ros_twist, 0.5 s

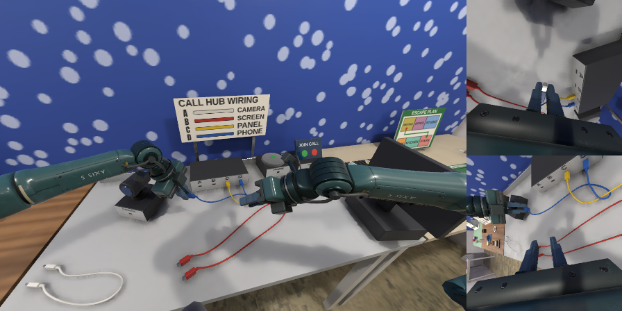R 393 -118 174, 44 60 -67, 20 -79 -57, 24. L 533 64 99, 16 -32 -93, 86 -41 29, 11. Base. Camera 117 -18 504, 83 -17 -53, -20 -98 0

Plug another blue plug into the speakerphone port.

right_twist: {linear: {x: 0.007, y: 0.027, z: -0.022}, angular: {x: 0.00, y: 0.00, z: 0.00}}
right_gripper: {position: 0.024}
left_twist: {linear: {x: -0.068, y: -0.075, z: 0.026}, angular: {x: -0.31, y: -0.36, z: -0.53}}
left_gripper: {position: 0.000}
cmd_vel: {linear: {x: 0.000, y: 0.000}, angular: {z: 0.000}}
